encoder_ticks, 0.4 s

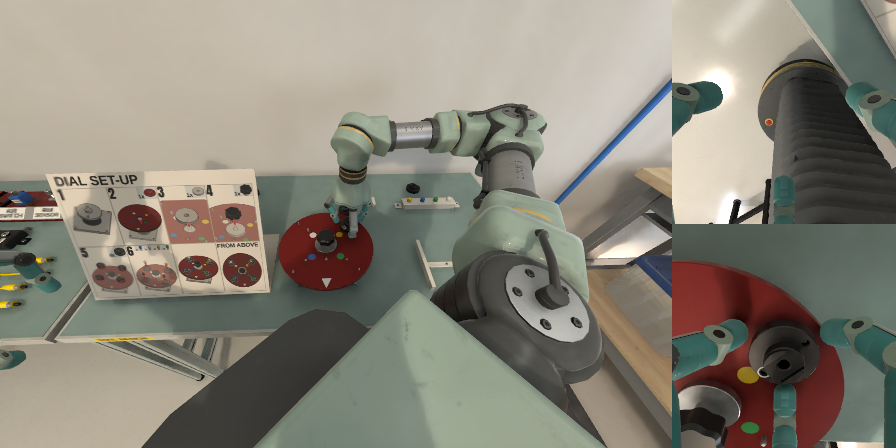R joints 98 73 -98 126 -123 107 -5, 372 -352 91, 0 0 -100, -91 -42 0, 57, tips 0 -37 146, 32 18 147, -31 19 146. L joints 114 43 -93 112 -109 119 -21, 432 197 240, 0 0 -100, 64 -77 0, 94, tips 0 55 147, 48 -27 147, -48 -27 146. Torso joints 317. Base. Camera 85 -53 531, 51 -45 -73, -66 -75 0
3163,2874,934,3483,654,3263,1989,57,0,-37,146,32,18,147,-31,19,146,3344,2540,995,3317,806,3400,1805,94,0,55,147,48,-27,147,-48,-27,146,317,0,0,2048

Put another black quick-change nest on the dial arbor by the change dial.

3192,2873,945,3479,666,3301,1978,75,0,-46,146,39,22,147,-39,23,146,3344,2540,995,3318,806,3400,1805,94,0,55,147,48,-27,147,-48,-27,146,317,0,0,2048
